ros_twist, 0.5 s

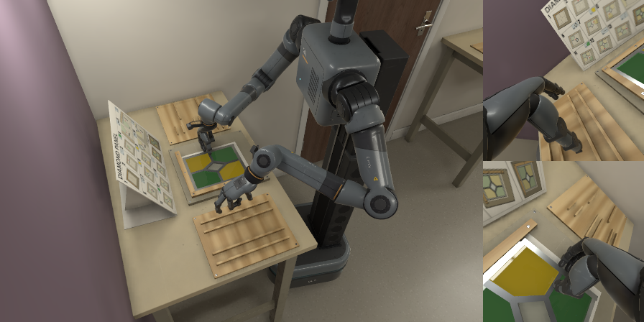R 492 -89 35, -10 39 -92, 23 -89 -40, 27, tips 17 25 123, 26 69 124, 6 70 125, -13 40 67. L 436 260 113, 0 0 -100, -98 -20 0, 96, tips 17 10 122, 29 -103 125, 6 -103 124, -13 -40 67. Base. Camera 538 942 1061, -12 -67 -73, -98 18 0

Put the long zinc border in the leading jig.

right_twist: {linear: {x: 0.000, y: -0.015, z: 0.011}, angular: {x: 0.00, y: 0.00, z: 0.00}}
right_gripper: {position: 0.026}
right_thumb: {thumb_x: 0.000, thumb_y: 0.000, thumb_z: 0.000}
right_index: {index_x: 0.000, index_y: 0.000, index_z: 0.002}
right_middle: {middle_x: 0.000, middle_y: -0.002, middle_z: -0.001}
right_ring: {ring_x: 0.000, ring_y: 0.000, ring_z: 0.000}
left_twist: {linear: {x: 0.000, y: 0.000, z: 0.000}, angular: {x: 0.00, y: 0.00, z: 0.00}}
left_gripper: {position: 0.096}
left_thumb: {thumb_x: 0.000, thumb_y: 0.000, thumb_z: 0.000}
left_index: {index_x: 0.000, index_y: 0.000, index_z: 0.000}
left_middle: {middle_x: 0.000, middle_y: 0.000, middle_z: 0.000}
left_ring: {ring_x: 0.000, ring_y: 0.000, ring_z: 0.000}
cmd_vel: {linear: {x: 0.000, y: 0.000}, angular: {z: 0.000}}
